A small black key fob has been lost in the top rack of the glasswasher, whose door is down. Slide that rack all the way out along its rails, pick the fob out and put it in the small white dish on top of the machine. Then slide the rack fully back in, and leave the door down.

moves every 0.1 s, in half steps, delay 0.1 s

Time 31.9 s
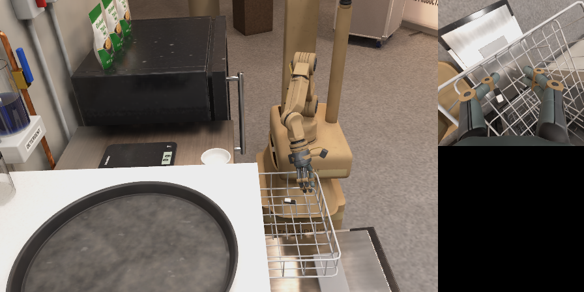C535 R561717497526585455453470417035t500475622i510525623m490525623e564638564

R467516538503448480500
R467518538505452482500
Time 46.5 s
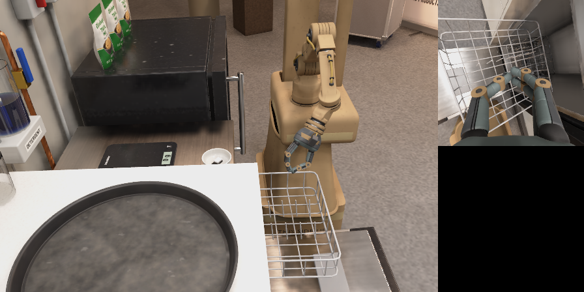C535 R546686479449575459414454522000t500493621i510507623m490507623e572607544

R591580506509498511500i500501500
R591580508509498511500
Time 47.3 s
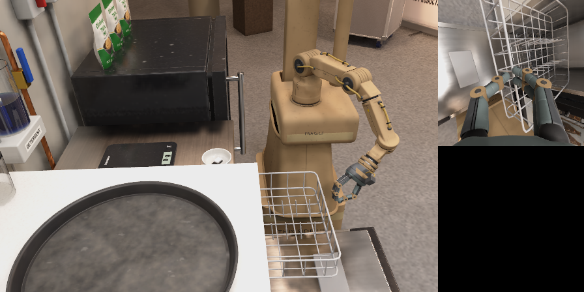C535 R583719482434568467426435514003t500491622i510508623m490508623e600643535

R498552500
R476534498
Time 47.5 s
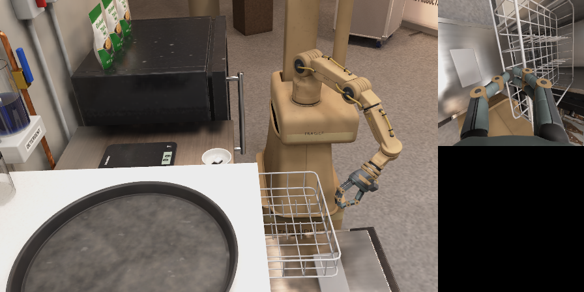C535 R585725482434568468426434514003t500491622i510508623m490508623e601652536

R460516499
R452506499
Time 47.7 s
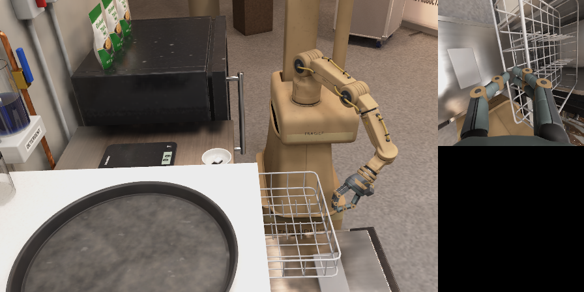C535 R582729482434568468426435514003t500491622i510508623m490508623e600655535

R444502500
R426502501502500500500m500502501
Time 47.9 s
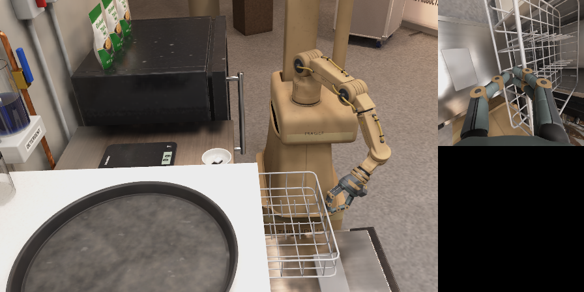C535 R575729482434568467425435514003t500491622i510508623m490507622e596651533

R408500500
R394500501500502502500
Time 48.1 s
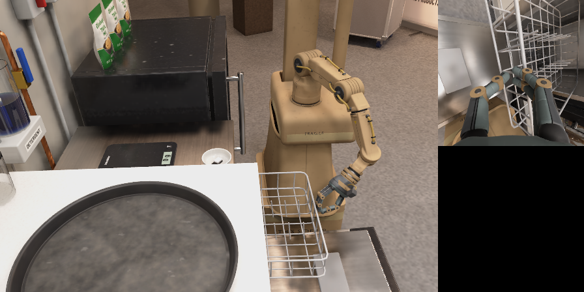C535 R568729482434568468425435513003t500491622i510508623m490507623e594649532

R388500502500502502500m500502501
R386500502502502502500m500503501
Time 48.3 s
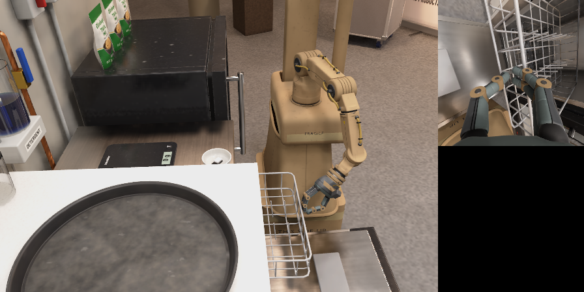C535 R555729482434568468426434514003t500491622i510508623m490507623e587647530

R386500500
R386500500500502502500m500503501
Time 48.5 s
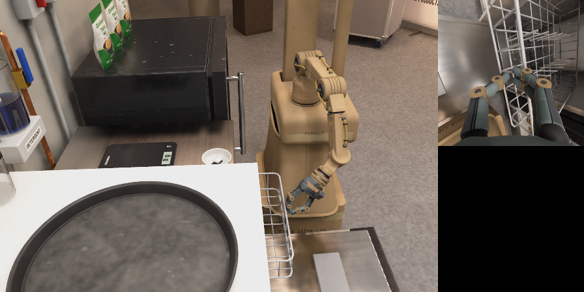C535 R543729483434568470426434514003t500491622i510508623m490507623e580645528

R386500502m500503501
R386500502500502504500
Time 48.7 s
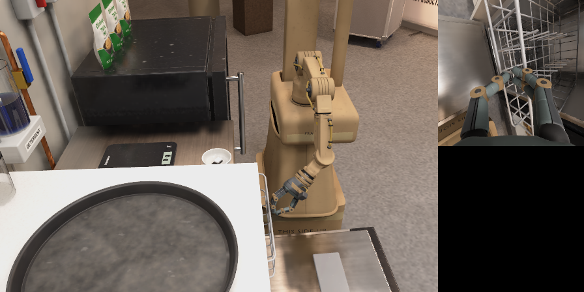C535 R530729483433568470426434514003t500491622i510508623m490508623e571645528

R386500502
R386498500
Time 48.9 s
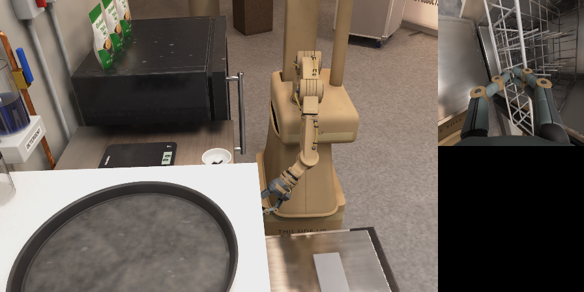C535 R518730483433568471427433514003t500491622i510508623m490508623e563646528

R390498499500502502500
R404498499m500503500
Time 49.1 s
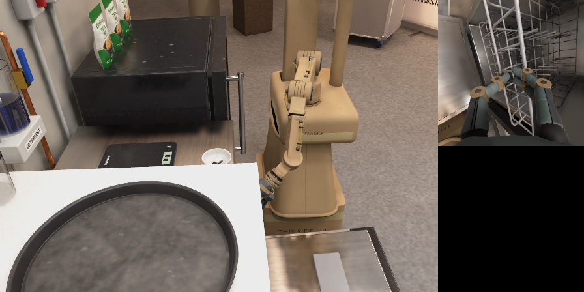C535 R505729483432568471427433514003t500491622i510508623m490509623e555648530

R422500499500500502500
R442500498m500501500
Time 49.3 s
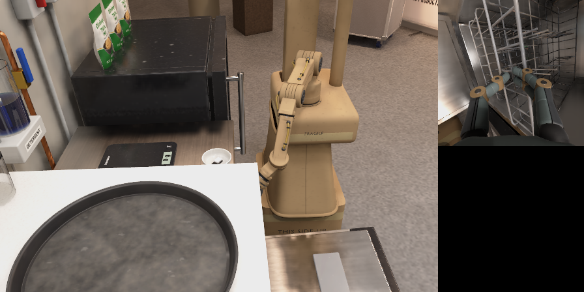C535 R495729483432568472427433514004t500491622i510508623m490510623e550651532

R458500497500500502500
R468500498m500499500
